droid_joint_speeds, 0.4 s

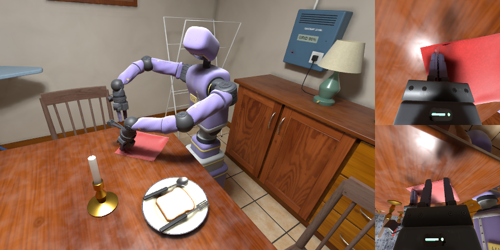R joints 113 43 -125 80 -63 62 -91, 439 -193 73, 0 19 -98, -89 -45 -9, 24. L joints 81 14 -88 60 84 -55 -19, 491 -15 17, 21 -39 -90, -88 -47 0, 2. Torso joints 273. Camera 623 753 596, -46 -73 -51, -86 50 6

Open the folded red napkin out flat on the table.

[-0.10, -0.27, 0.06, -0.19, 0.17, -0.16, 0.60, 0.65, 0.29, 0.30, -0.09, 0.76, -0.03, -0.16, 0.54, 1.00, -0.001]
